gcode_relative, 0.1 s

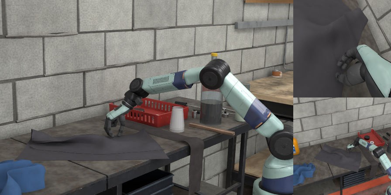R 681 -291 917, 0 0 -100, 98 18 0, 15, tips 15 32 124, 23 61 125, 6 61 125, -10 40 66, -22 39 60. Camera 687 1647 1524, -7 -97 -22, -100 7 2

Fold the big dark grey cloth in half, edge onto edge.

G91 G1 X0.0 Y0.0 Z0.0 A0.0 B0.0 C0.0 S18.2
